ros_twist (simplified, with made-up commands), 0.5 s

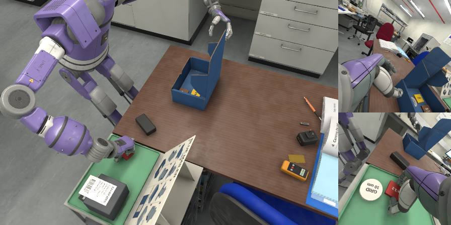R 321 -362 740, 1 0 -100, 25 97 0, 24, tips 16 19 106, 17 74 107, 6 44 68, -10 40 60. L 460 324 892, 3 -91 -41, -100 -4 1, 52, tips 15 -14 124, 21 -81 126, 4 -80 125, -12 -81 122. Base. Camera 768 -765 1771, -29 52 -80, 90 44 -4

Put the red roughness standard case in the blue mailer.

right_twist: {linear: {x: -0.002, y: -0.001, z: 0.019}, angular: {x: 0.00, y: 0.00, z: 0.00}}
right_gripper: {position: 0.009}
right_thumb: {thumb_x: 0.000, thumb_y: 0.000, thumb_z: 0.000}
right_index: {index_x: 0.000, index_y: 0.000, index_z: 0.000}
right_middle: {middle_x: 0.000, middle_y: 0.002, middle_z: -0.005}
right_ring: {ring_x: 0.000, ring_y: 0.003, ring_z: -0.002}
left_twist: {linear: {x: 0.000, y: 0.000, z: 0.000}, angular: {x: 0.00, y: 0.00, z: 0.00}}
left_gripper: {position: 0.052}
left_thumb: {thumb_x: 0.000, thumb_y: 0.000, thumb_z: 0.000}
left_index: {index_x: 0.000, index_y: 0.000, index_z: 0.000}
left_middle: {middle_x: 0.000, middle_y: 0.000, middle_z: 0.000}
left_ring: {ring_x: 0.000, ring_y: 0.000, ring_z: 0.000}
cmd_vel: {linear: {x: 0.000, y: 0.000}, angular: {z: 0.000}}
